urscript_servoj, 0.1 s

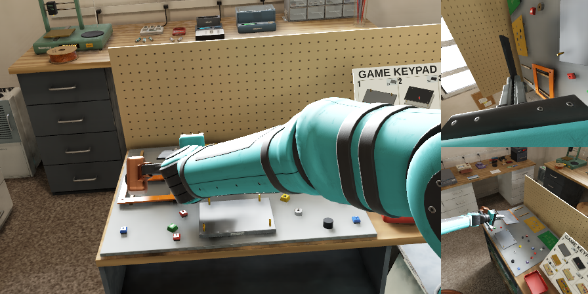R joints -8 1 120 -100 30 24, 798 -1 909, 85 -37 -37, -34 14 -93, 3. Base. Camera -30 287 1412, 81 -34 -49, -42 -91 -6
servoj([-0.1454, 0.0151, 2.0896, -1.7521, 0.5159, 0.4250])
rq_move(249)
set_base([0.000, 0.000, 0.0000])

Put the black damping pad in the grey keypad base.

servoj([-0.1537, -0.0333, 2.2383, -2.1042, 0.6402, 0.7741])
rq_move(255)
set_base([0.000, 0.000, -0.0001])
